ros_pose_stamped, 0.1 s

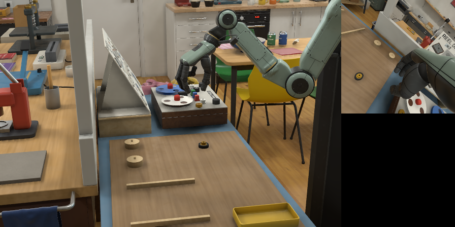R 296 -489 193, 1 0 -100, 67 -74 0, 40, tips 20 26 149, 30 85 150, 8 85 150, -14 49 80. Base. Camera 1725 138 656, -84 -43 -34, -45 89 -2
pose: {position: {x: 0.2959, y: -0.4893, z: 0.1926}, orientation: {x: 0.933, y: 0.360, z: 0.003, w: 0.001}}
gripper: {position: 0.0395}
thumb: {thumb_x: 0.0197, thumb_y: 0.0262, thumb_z: 0.1485}
index: {index_x: 0.0305, index_y: 0.0849, index_z: 0.1499}
middle: {middle_x: 0.0082, middle_y: 0.0848, middle_z: 0.1499}
ring: {ring_x: -0.0137, ring_y: 0.0485, ring_z: 0.0798}
base: {forward: 0.0000, left: 0.0000, turn_left: 0.000}

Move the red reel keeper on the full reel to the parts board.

pose: {position: {x: 0.2562, y: -0.5225, z: 0.1920}, orientation: {x: 0.951, y: 0.310, z: -0.001, w: 0.003}}
gripper: {position: 0.0399}
thumb: {thumb_x: 0.0196, thumb_y: 0.0264, thumb_z: 0.1485}
index: {index_x: 0.0305, index_y: 0.0859, index_z: 0.1501}
middle: {middle_x: 0.0081, middle_y: 0.0858, middle_z: 0.1504}
ring: {ring_x: -0.0137, ring_y: 0.0485, ring_z: 0.0796}
base: {forward: 0.0001, left: 0.0000, turn_left: 0.000}
